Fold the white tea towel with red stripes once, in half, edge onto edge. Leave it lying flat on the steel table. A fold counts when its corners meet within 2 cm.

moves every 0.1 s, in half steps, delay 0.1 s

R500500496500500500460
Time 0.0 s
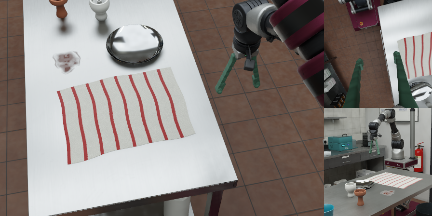C551 R556744465500600500402500479096e590648385

R486504498500500500460
R459512502500498500460
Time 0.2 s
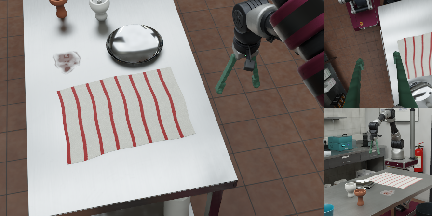C551 R555744465500600500402500479088e590648385

R434522505500498500473
R415532507500498500500
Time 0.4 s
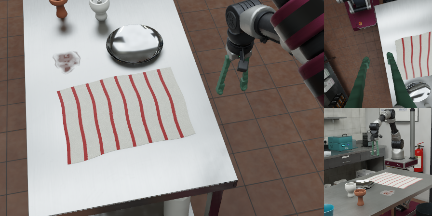C551 R550746465500600500402500478050e588649387

R408544506502496499500
R411552504503494501500
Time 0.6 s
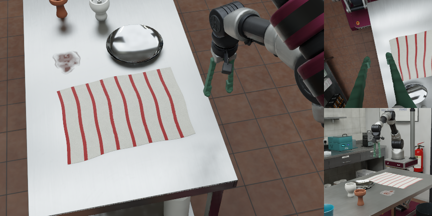C551 R540750466500600499403500477050e583653391

R418562503501494502500
R431570504501494502500
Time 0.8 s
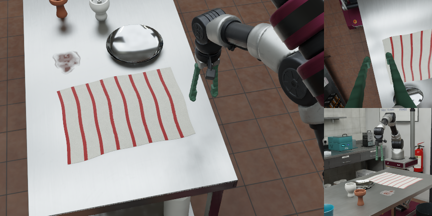C551 R530756467500600499403500475050e576658394

R444578504503494501500
R463578502503496501500
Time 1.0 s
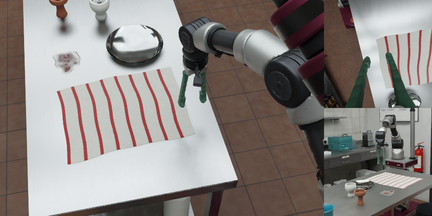C551 R523765468500600499404500472050e571663398

R479568499
R493550499
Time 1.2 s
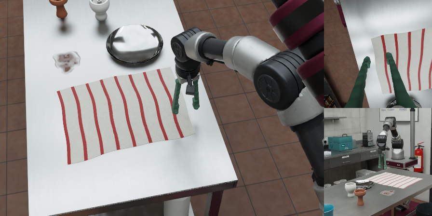C551 R519774468501600500404500471050e567668401

R498528496
R502510495
